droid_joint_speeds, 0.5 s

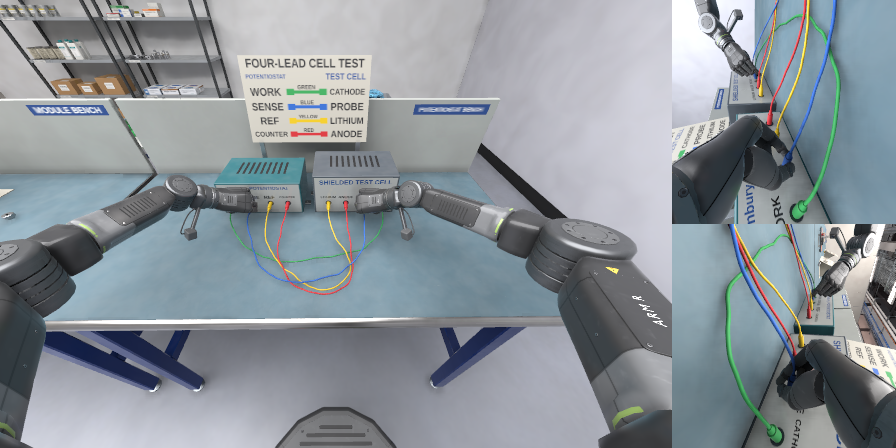R joints 83 29 -94 64 110 -26 -87, 691 -96 39, 69 2 -72, -3 100 0, 0, tips 11 41 123, 17 50 124, 6 45 63, -10 43 56, -22 41 51. L joints 82 45 -90 58 135 -40 -121, 685 284 47, 70 -2 -72, 3 100 0, 1, tips 15 -34 124, 16 -56 125, 7 -45 63, -10 -43 56, -22 -41 51. Torso joints 279. Base. Head 0 40. Camera 104 1 523, 73 0 -68, 0 -100 0

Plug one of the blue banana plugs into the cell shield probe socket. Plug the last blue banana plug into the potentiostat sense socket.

[-0.02, 0.00, 0.01, -0.01, 0.01, 0.00, -0.02, 1.00, 0.001, 0.001, 0.000, 0.000, -0.001, 0.002, 0.000, 0.000, 0.000, 0.000, 0.000, 0.000, 0.000, 0.000, 0.000, 0.00, 0.00, 0.00, 0.00, 0.00, 0.00, 0.00, 1.00, 0.000, 0.000, 0.000, 0.000, 0.000, 0.000, 0.000, 0.000, 0.000, 0.000, 0.000, 0.000, 0.000, 0.000, 0.000, 0.000, 0.000, 0.000, 0.000, 0.00, 0.00]
